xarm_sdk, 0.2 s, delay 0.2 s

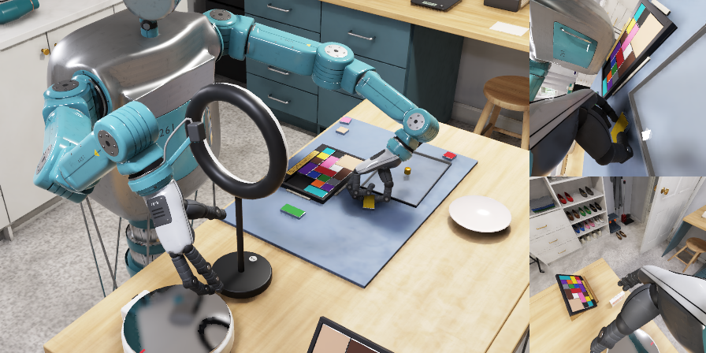R 631 -432 329, 25 61 -75, 50 -75 -44, 96, tips 15 -12 123, 21 106 124, 4 106 125. L 563 184 11, 19 -36 -91, 88 47 0, 13, tips 17 -26 107, 17 -65 108, 7 -43 74. Base. Camera 1172 -1025 1010, -50 66 -57, 80 60 -1
right.set_servo_cartesian([631.2, -432.0, 328.5, -149.9, -29.3, 17.8])
right.set_gripper_position(850)
right.move_thumb(15.0, -11.9, 123.1)
right.move_index(21.2, 105.6, 124.2)
right.move_middle(4.0, 106.2, 125.3)
left.set_servo_cartesian([562.5, 183.9, 10.8, 179.9, 23.9, 117.9])
left.set_gripper_position(112)
left.move_thumb(17.2, -26.3, 106.6)
left.move_index(17.5, -64.8, 107.9)
left.move_middle(6.7, -43.1, 74.0)
base.move(0.0, 0.0, 0.0)

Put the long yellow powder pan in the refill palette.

right.set_servo_cartesian([631.2, -432.1, 328.6, -149.9, -29.3, 17.7])
left.set_servo_cartesian([559.8, 183.2, 21.6, 180.0, 23.7, 117.2])
left.set_gripper_position(85)
left.move_thumb(17.2, -28.2, 105.0)
left.move_index(18.0, -62.4, 106.4)
left.move_middle(6.7, -43.1, 71.0)
